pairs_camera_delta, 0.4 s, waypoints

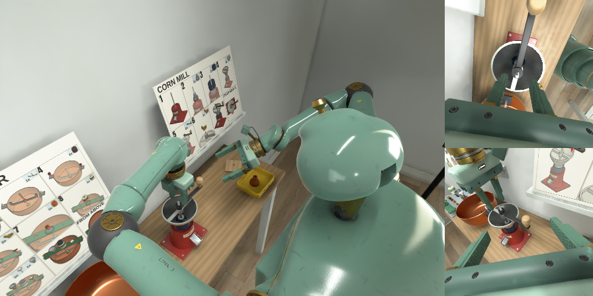R 0 63 923, -87 46 17, -20 -65 74, 109. L -145 163 876, -1 75 66, 84 37 -41, 40. Base. Camera 954, 0 -75 -66

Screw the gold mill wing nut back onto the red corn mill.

R: position x=+0 y=+0 z=+0 | L: position x=+9 y=+17 z=-40 rotation rx=+0.2 ry=-9.6 rz=-8.8 | base forward=+0 left=+0 turn_left=+0.0
